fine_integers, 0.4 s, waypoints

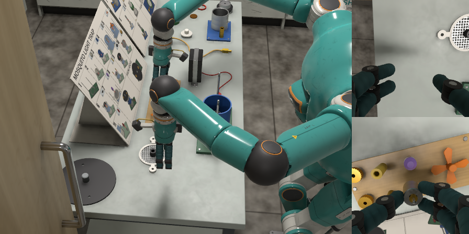R 583 -121 90, 1 5 -100, 19 98 5, 15, tips 0 -15 145, 12 17 147, -12 16 146. L 535 261 152, 0 0 -100, 1 -100 0, 45, tips 0 36 146, 12 -27 147, -12 -26 147. Base. Camera 444 1130 1140, 5 -72 -69, -100 -8 1
58304,-12059,9001,2920,31237,826,1506,0,-1541,14528,1151,1725,14670,-1152,1624,14634,53473,26146,15187,31410,94,-47,4520,0,3613,14556,1152,-2651,14698,-1152,-2583,14693,0,0,0

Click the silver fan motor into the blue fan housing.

53868,-8641,14259,-955,31432,838,6,0,-759,14225,1152,956,14380,-1152,961,14439,53472,26148,15244,31409,98,-35,3051,0,2610,14511,1151,-2125,14646,-1152,-2096,14642,1,1,1
